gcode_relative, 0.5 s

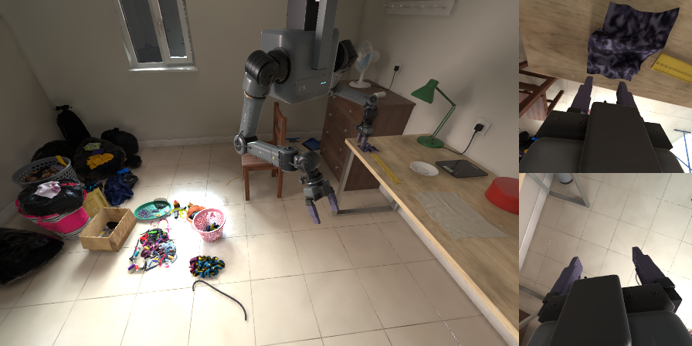R 445 -249 983, 57 0 -82, 0 -100 0, 94. L 82 584 848, 0 0 -100, 91 -42 0, 46. Base. Camera 764 -789 1607, -65 47 -60, 59 81 0

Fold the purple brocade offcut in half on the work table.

T2 G91 G1 X10.4 Y7.2 Z23.2 A0.3 B0.2 C-14.3 S69.9
